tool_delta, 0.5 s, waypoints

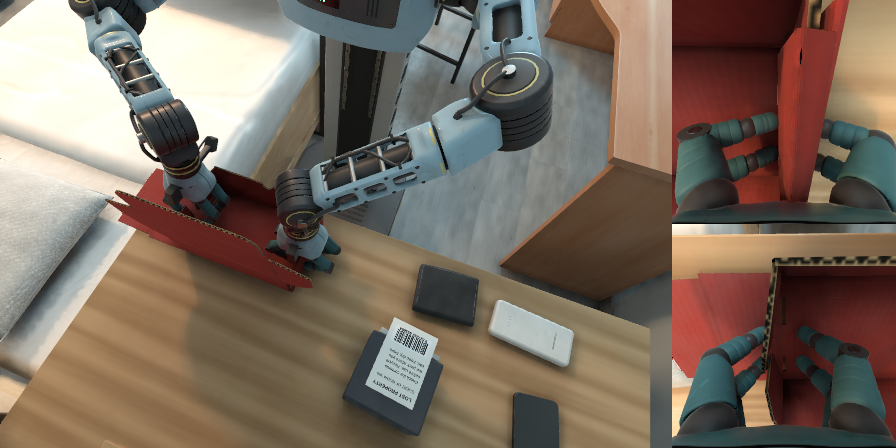R -236 673 369, -3 100 -9, 93 0 -36, 28, tips 19 -22 131, 19 22 131, -19 22 131, -19 -23 131. L -34 702 287, 0 100 0, 94 0 -35, 12, tips 19 16 108, 19 -12 107, -19 -13 107, -19 16 108. Base. Camera 699, 4 89 46, 100 -4 0

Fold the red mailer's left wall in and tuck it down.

R500500501500500500499t500501500i500499499m500499500r500501500 L501502504500500500495t500498499i500504499m500503500r500495498 B500500500
